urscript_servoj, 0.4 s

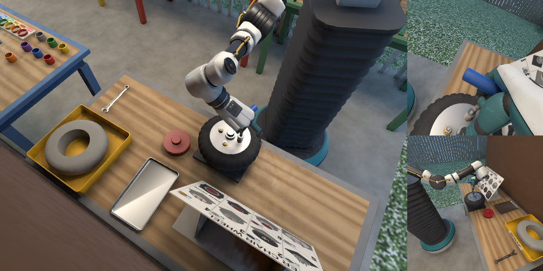R joints 42 33 61 70 -105 -57, 499 -374 208, -23 20 -95, 52 85 5, 66, tips 15 -12 123, 19 32 78, 4 106 126, -9 37 58, -21 37 54. Torso joints 462. Base. Camera 961 -440 887, -51 -7 -86, -13 99 -1
servoj([0.7299, 0.5837, 1.0672, 1.2245, -1.8376, -0.9887])
rq_move(79)
set_thumb([0.015, -0.012, 0.123])
set_index([0.019, 0.032, 0.078])
set_middle([0.004, 0.106, 0.126])
set_ring([-0.009, 0.037, 0.058])
set_little([-0.021, 0.037, 0.054])
set_torso([0.462])
set_base([0.000, 0.000, 0.0000])

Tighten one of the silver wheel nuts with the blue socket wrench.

servoj([0.6369, 0.6227, 1.1908, 1.2851, -1.7379, -0.8540])
rq_move(81)
set_thumb([0.015, -0.013, 0.124])
set_index([0.018, 0.032, 0.078])
set_middle([0.004, 0.106, 0.125])
set_ring([-0.010, 0.039, 0.057])
set_little([-0.021, 0.039, 0.051])
set_base([0.000, 0.000, 0.0002])
